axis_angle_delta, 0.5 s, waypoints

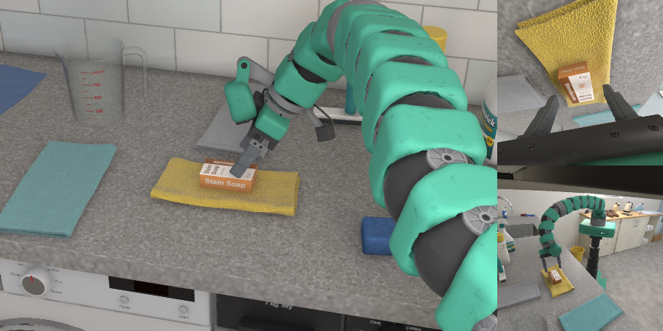R 793 -142 69, 34 37 -87, -73 68 0, 72. Camera -187 475 827, 70 -45 -56, -53 -85 1

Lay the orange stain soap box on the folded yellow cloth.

position: -4.8 -0.3 7.5; rotation: 0.18 0.75 0.63 0.3
